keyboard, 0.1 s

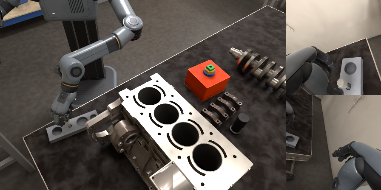R -587 621 618, 0 100 0, 10 0 -100, 96, tips 17 -13 122, 29 106 123, 6 107 125, -18 107 121. L -307 763 501, 1 100 1, 44 -2 90, 42, tips 16 -17 124, 26 -76 125, 6 -76 125, -13 -40 67. Camera 1568, 2 77 63, 100 -3 0

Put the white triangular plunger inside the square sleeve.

L> d1 f8 x4 thumb 1 -3 0 index 0 5 0 middle 0 5 0
